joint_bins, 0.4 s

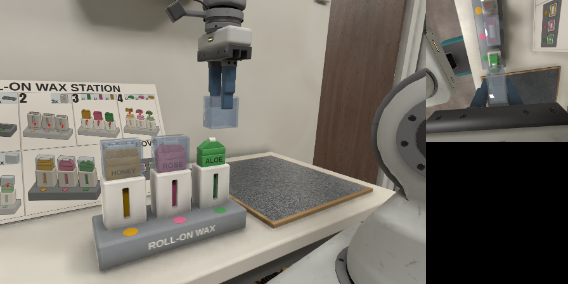R joints 1 -5 129 -1 56 -81, 392 -6 236, 0 -1 -100, 99 -16 1, 32. Torso joints 480. Camera 27 303 261, 76 -61 -21, -62 -78 3

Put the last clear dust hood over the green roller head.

118 131 132 128 123 138 62 128
